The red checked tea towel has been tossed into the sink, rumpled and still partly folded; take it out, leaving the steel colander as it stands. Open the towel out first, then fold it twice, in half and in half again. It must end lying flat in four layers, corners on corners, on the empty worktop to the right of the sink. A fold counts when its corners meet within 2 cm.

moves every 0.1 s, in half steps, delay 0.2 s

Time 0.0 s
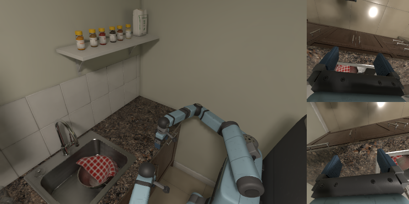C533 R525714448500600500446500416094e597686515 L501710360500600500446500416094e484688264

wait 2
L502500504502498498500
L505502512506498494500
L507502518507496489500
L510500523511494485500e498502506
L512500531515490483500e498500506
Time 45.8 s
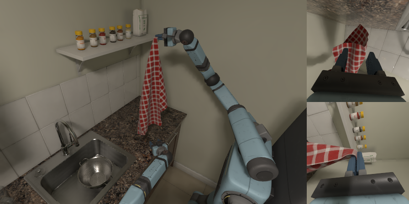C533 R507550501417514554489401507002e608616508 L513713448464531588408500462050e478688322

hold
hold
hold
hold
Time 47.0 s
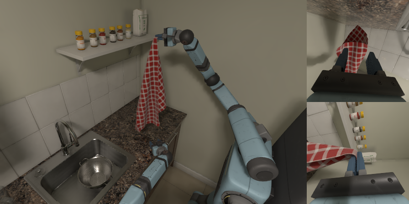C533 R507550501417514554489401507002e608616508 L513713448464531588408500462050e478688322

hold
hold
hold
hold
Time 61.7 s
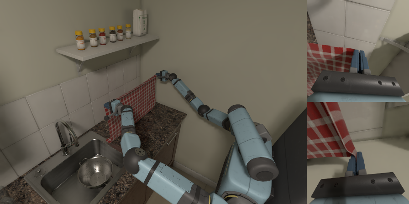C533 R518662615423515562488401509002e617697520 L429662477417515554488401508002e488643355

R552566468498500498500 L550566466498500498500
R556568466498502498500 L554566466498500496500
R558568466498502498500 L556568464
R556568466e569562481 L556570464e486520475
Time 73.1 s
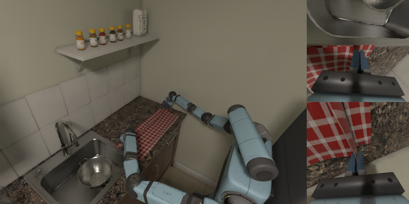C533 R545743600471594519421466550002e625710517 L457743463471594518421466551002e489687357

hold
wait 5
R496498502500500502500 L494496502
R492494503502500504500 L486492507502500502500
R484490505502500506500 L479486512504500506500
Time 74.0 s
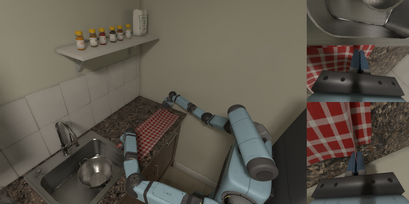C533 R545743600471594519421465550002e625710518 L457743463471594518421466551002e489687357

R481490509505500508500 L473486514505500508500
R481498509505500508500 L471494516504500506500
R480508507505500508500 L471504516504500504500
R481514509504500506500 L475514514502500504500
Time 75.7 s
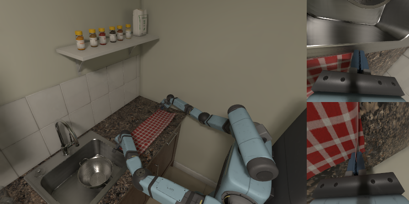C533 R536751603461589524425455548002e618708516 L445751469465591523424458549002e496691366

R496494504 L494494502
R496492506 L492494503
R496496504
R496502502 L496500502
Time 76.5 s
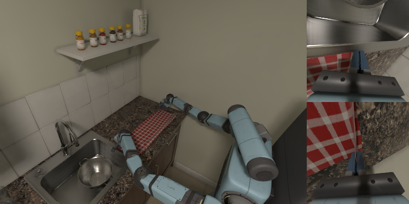C533 R535750605461589524425455548002e616706516 L443750470465591523423458549002e498690368

hold
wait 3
R498498500
L498498502
R498498500
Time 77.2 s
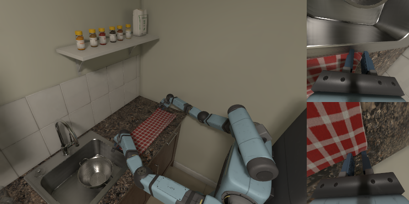C533 R535750605461589524425455548022e616706516 L443750470465591523423458549022e498690368

R498498502 L500498502
L500498500
R500496500500500500512 L498496500500500500512
R500486498 L498486500
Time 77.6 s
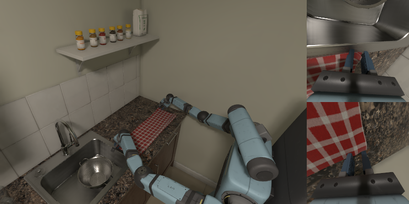C533 R535750605461589524425455548022e615705516 L443750470465591523423458549022e498690369

R498474498 L500472500e490480495
R496458494500502500500 L500456496
R493448488498506498540 L499444490500500500526
R490454475494514498540e502506498 L506448475
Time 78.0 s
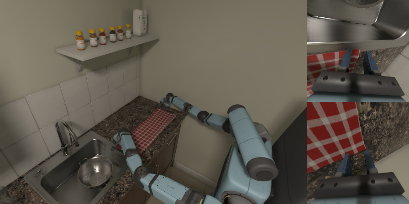C533 R535746605461589524425455548034e617705517 L443746470465591523423458549034e496686367

R485468459490522499521 L513456463
R482484447488526497500e508516495 L519464453
R482490443486530497500e508514497 L522470446
R482492443486532497500 L524470444
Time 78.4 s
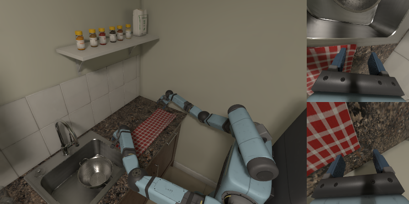C533 R532737598465591524431458560074e618707516 L445735464465591523424458549060e488682356

R480490441484530497500 L524470444
R480490439484530497500e498504496 L522470444
R482490439486532497500e498502500 L522470444
R482490441486532497500 L524470444500498500500e480476441
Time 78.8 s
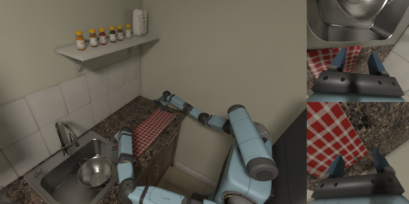C533 R528734585473594520447468578076e618710515 L450728452464591523424458549060e481679340

R480492439484530497500 L524470444e484480439
R480490439484530497500e488500495 L524470444e486486443
R482492441486532495500e492496501 L524474444e490488445
R482496443488532495500e492494501 L524478446e490488445
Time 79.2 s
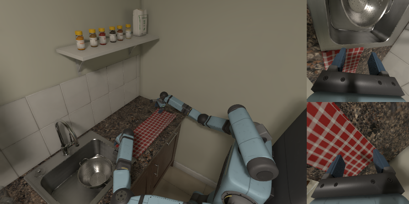C533 R523732571479597515467478592076e616711513 L455721439464590523424457548060e477675327

R480502443490532497500e490498495 L524482446
R480508443492532497500e489504491 L526490444
R482512443492534495500e489502493 L526492444
R482512445492534495500e485504491 L526494446
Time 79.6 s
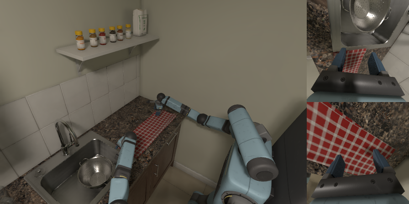C533 R519732559486598511491487599076e613710512 L460716427464590523424457548060e475673315

R480512445492534495500e483500491 L524494446
R480512443492534495500e485498493 L526494444
R482510445492532495500e483502489 L526492444
R482510445492532497500e483502489 L526494446
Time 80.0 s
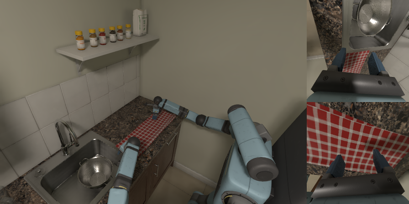C533 R515735546492599508517493598076e610711510 L466715415464590523423457548060e475672303

R480510445494534496500e483500489 L524494446
R480510445494534494500 L524494446
R482510447492532495500e479504484 L524494448
R487510459494524496500e487498493 L519496459
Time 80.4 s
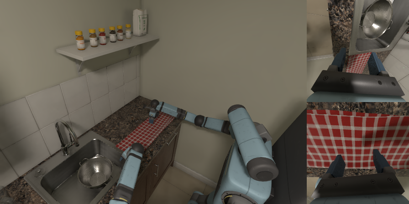C533 R510737534497600504541497591076e606711507 L471713403464590523423457548060e476671291

R490506473496516498500e492496497 L514496473
R495504486498508498500e496498498 L507498487
hold
hold
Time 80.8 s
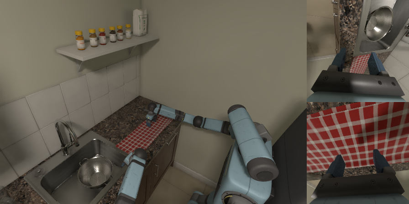C533 R508739526500600501555500583076e604711506 L475712395464590523423457548060e477671285

hold
hold
R500500500
R500506500
R502514500
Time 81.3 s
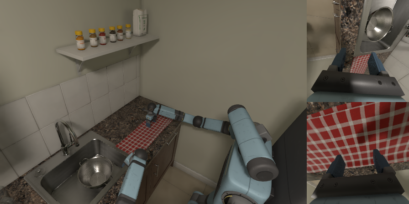C533 R508739526500600500556499583076e604711506 L475712395464591523423457548060e477671285

R504526498500498500500
R504538498
R504540498498498502500
R502536498
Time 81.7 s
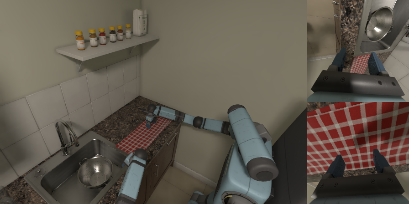C533 R508744526501600500555499584076e605713506 L475712395464591523423457548060e477671285

R502526498500498500500
R500516498
R500508500
R500504500
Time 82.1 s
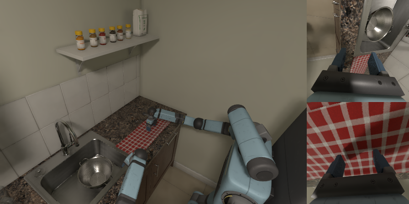C533 R509750525500600500554500584076e606715505 L475712395464591523423458548060e477671285

hold
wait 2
R500502500
R500504500
R500506500
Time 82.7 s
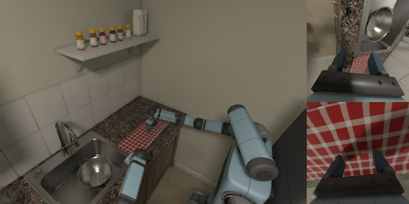C533 R509751525500600500554500584076e606715505 L475712395464591523423458548060e477671285

hold
R500504500
R500504500
R500504500
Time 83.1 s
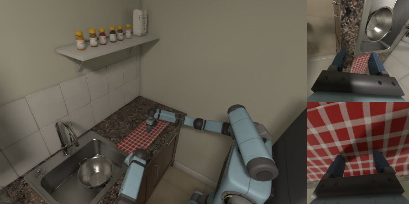C533 R509752525500600500554500584076e606716505 L475712395464591523423458548060e477671285

R500504500
R500504500
hold
hold
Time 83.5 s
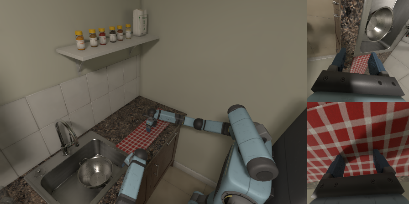C533 R509753525500600500554500584076e606716504 L475712395464591523423458548060e477671285

hold
R500502500
R500506500
hold
R500506500
R500508500
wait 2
R500510500500500500490
R500510500500500500490
R500508500500500500490
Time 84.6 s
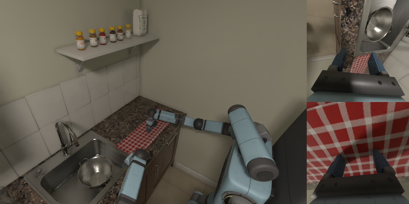C533 R509753525500600500554500584076e606716504 L475712395464590523423457548060e477671285

R500510500500500500490
R500510502500500500490
hold
R502508500498500498490
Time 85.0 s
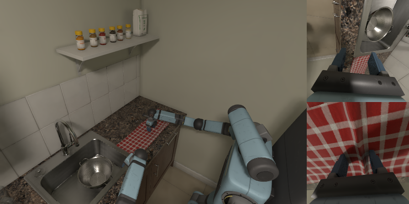C533 R508753525499600500554500584057e606716504 L475712394464590523423457548060e477671285

R502508500498500498490
R500510500500500500490
R500510500500500500490
R500508500500500500490
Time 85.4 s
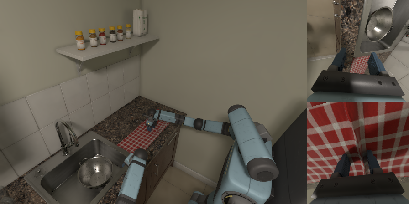C533 R509753525500600500554500584039e606716504 L475712395464591523423457548060e477671285

R500508500500500500490
R502510500500500500490
R500510500500500500490
R500510500498500498490
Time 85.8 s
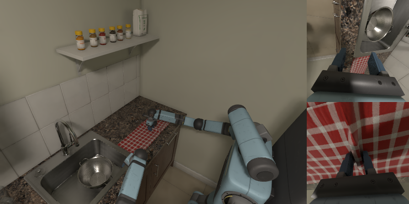C533 R509753525499600500554500584021e606716505 L475712395464590523423457548060e477671285

R500508500498500498490
R500510500500500500493
R500510500500500500493
R500510500500500500494
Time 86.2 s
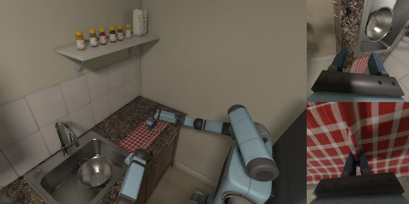C533 R509753525500600500554500584013e606716505 L475712395464590523423457548060e477671285

R500510500500500500494
R500510500500500500494
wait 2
R500496500
R500488500
R500472502
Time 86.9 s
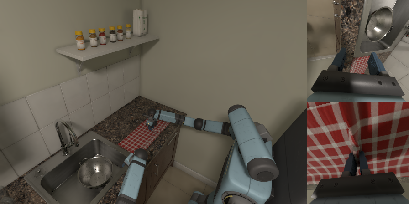C533 R509753525499600500554500584012e606716505 L475712394464590523423457548060e477671285

R500454500
R500446500
R502448502
R500450502
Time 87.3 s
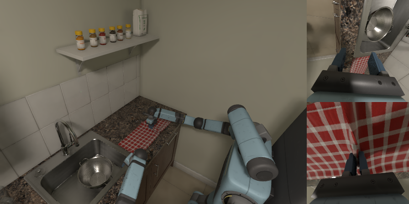C533 R509745525499600500554500584011e606713507 L475712395464591523423457548060e477671285

R500450502
R500460500
R500474500
R500488500
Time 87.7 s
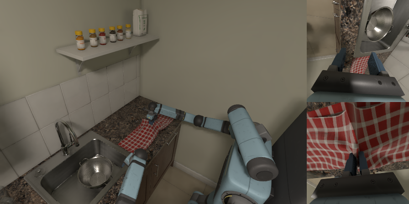C533 R509735526500600500554500584011e605709508 L475712395464591523423458548060e477671285

R500496502
hold
hold
hold
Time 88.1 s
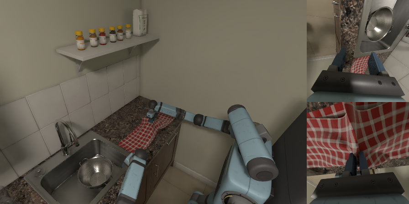C533 R509732526500600500554500584011e605708509 L475712395464591523423458548060e477671285

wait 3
R500502500
R500510500
R500520500
R500536498
R500546498e503522490
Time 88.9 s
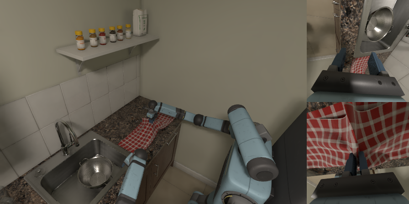C533 R509734526500600500554500584011e605709508 L475712395464591523423458548060e477671285

R502552500e503526488
R502550500
R500538500
R500526500500500500534
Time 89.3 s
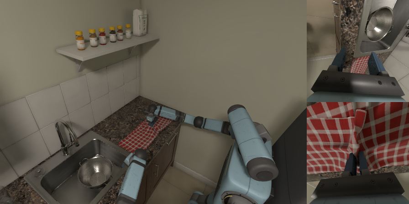C533 R509745526500600500554500584011e606713506 L475712395464591523423458548060e477671285

R500514498
hold
hold
hold
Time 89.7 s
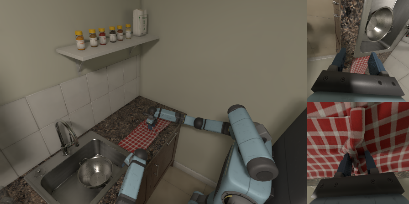C533 R509749525500600500554500584045e607715506 L475712395464591523423458548060e477671285

hold
R500496502500500500515 L500500502500500500510
R502482504 L499502512498500498500
R505464508 L498504526496502496500
R509450515500496500500 L499510546496502494500
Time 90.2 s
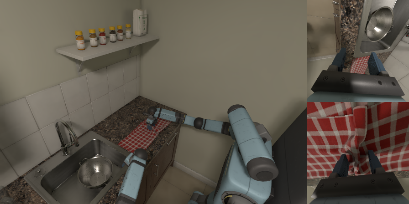C533 R509747526500600500554500584060e607714506 L475712396465591522423458548065e477671286

R514446523500490500534 L498514560495500492524
R520462533500480500500 L499518566493500490500
R525482540500470498500 L499520566495500490500
R527494544498466498500 L499520566495500492500
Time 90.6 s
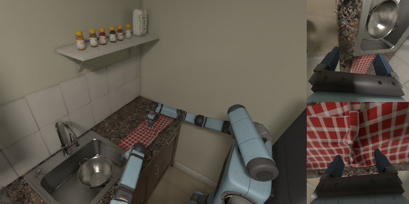C533 R512737530499600500546500589094e609709510 L475715408470594519421465551094e475673300

R527496542498466500500 L497520566495500492500
R529498544500466500500 L499522564495500492500e503506570
R529498544500466500500 L499522564495500492500e505502570
R529498544500466500500 L497520566496500494500
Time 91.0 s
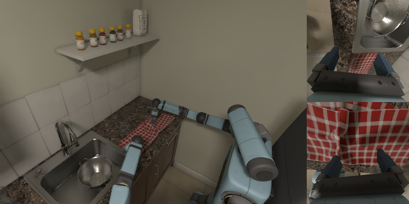C533 R518736540500600500522500598094e614706514 L474720422477596515419472552094e475675316

R529500544500464500500 L499522566496500494500
R529498544500464500500 L499522564495502492500
R527498544500466500500 L499522564495500492500
R525500542500466500500 L498520560497500492500
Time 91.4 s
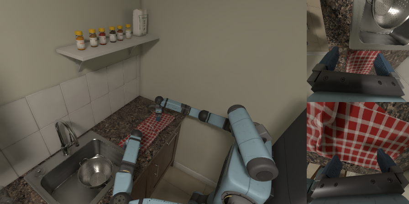C533 R525735550500600500495500600094e619703518 L474725437482598511418479553094e478677332

R525502540500466500500e515494507 L498520554498500494500
R525506538500466500500 L495520546496500494500
R523510534500466500500 L497522542496500494500
R523510534500466500500 L497522540498500494500
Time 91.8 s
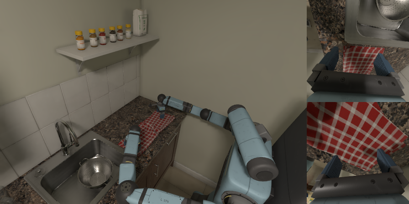C533 R531736559500600500469501595094e622701520 L474729449488599507417486554094e483679345

R522508532500466500500 L497522538498500494500
R522508532500466500500 L497520538496500494500
R523510534500466500500 L499520538496500494500
R521510535500466500500 L499522540498500494500
